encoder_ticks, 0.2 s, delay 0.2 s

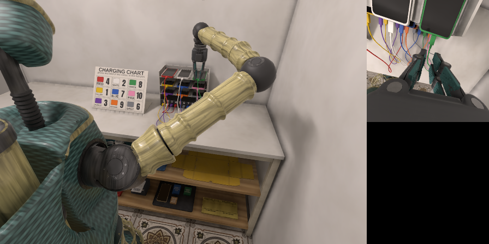R joints 133 51 60 89 115 95 -146, 766 -377 1020, 2 0 -100, -2 -100 0, 17. Torso joints 407. Base. Camera -321 -456 1392, 83 12 -54, 16 -99 3
3565,2624,2733,3056,3357,3129,383,17,407,0,0,2048

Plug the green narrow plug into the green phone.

3640,2671,2748,3142,3365,3161,433,71,407,0,0,2048
